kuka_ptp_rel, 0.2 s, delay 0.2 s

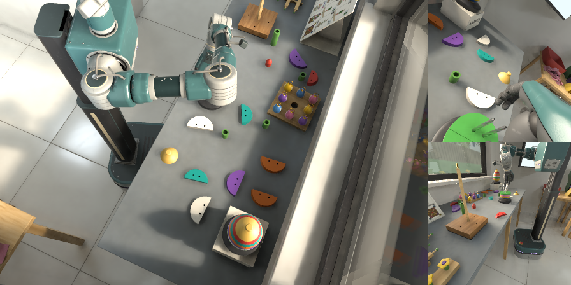R joints 95 -2 -108 96 110 -107 -154, 367 55 960, 0 -4 -100, -35 -94 4, 61, tips 15 9 124, 24 85 126, 7 85 125, -10 41 63, -21 40 57. Torso joints 728. Base. Camera 384 -652 2061, 1 38 -93, 100 6 4

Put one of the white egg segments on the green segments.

PTP_REL {A1 2.80, A2 1.03, A3 1.36, A4 0.96, A5 3.07, A6 -0.98, A7 0.54}
GRIP(60.7)
SET_ring({ring_x 0.0, ring_y -1.1, ring_z 1.9})
SET_little({little_x 0.3, little_y -1.3, little_z 2.7})
